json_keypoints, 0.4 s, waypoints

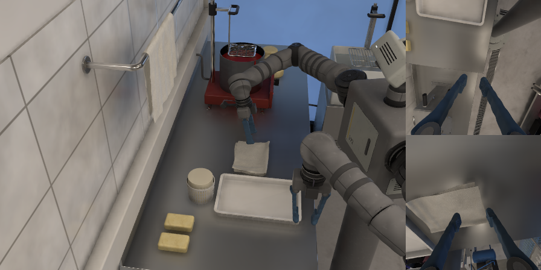R 367 -395 65, -23 9 -97, -35 -94 -1, 65. L 360 250 255, 0 0 -100, -95 30 0, 33. Camera 731 1034 1168, -9 -80 -60, -99 12 -2
{"right": {"points": [394.2, -406.5, 181.6, 381.7, -355.6, 65.6, 352.3, -435.2, 64.9]}, "left": {"points": [359.4, 249.5, 374.6, 334.3, 257.9, 254.5, 384.8, 241.9, 254.6]}}

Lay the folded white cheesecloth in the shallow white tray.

{"right": {"points": [465.1, -438.1, 132.4, 411.0, -353.5, 47.0, 365.5, -452.7, 47.3]}, "left": {"points": [359.6, 249.5, 374.4, 334.4, 257.9, 254.4, 385.0, 241.9, 254.5]}}
